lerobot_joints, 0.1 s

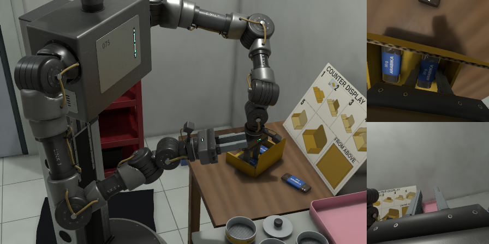R joints 13 14 -46 120 20 -20 3, 543 -27 319, 86 47 22, 46 -88 10, 30. L joints 77 32 -113 94 -60 -13 133, 484 255 19, 0 0 -100, -30 -96 0, 39. Torso joints 803. Camera 910 -1063 1142, -38 72 -57, 88 47 1
{"right_j1.pos": 12.8, "right_j2.pos": 14.1, "right_j3.pos": -46.0, "right_j4.pos": 119.9, "right_j5.pos": 20.3, "right_j6.pos": -20.0, "right_j7.pos": 2.6, "right_grip.pos": 28, "left_j1.pos": 77.1, "left_j2.pos": 32.0, "left_j3.pos": -113.4, "left_j4.pos": 93.6, "left_j5.pos": -60.4, "left_j6.pos": -12.8, "left_j7.pos": 133.3, "left_grip.pos": 35, "t1.pos": 803.3}

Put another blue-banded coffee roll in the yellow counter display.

{"right_j1.pos": 12.8, "right_j2.pos": 14.1, "right_j3.pos": -46.0, "right_j4.pos": 119.9, "right_j5.pos": 20.3, "right_j6.pos": -20.1, "right_j7.pos": 2.6, "right_grip.pos": 28, "left_j1.pos": 76.8, "left_j2.pos": 31.5, "left_j3.pos": -113.2, "left_j4.pos": 93.8, "left_j5.pos": -60.6, "left_j6.pos": -13.2, "left_j7.pos": 134.0, "left_grip.pos": 49, "t1.pos": 803.3}
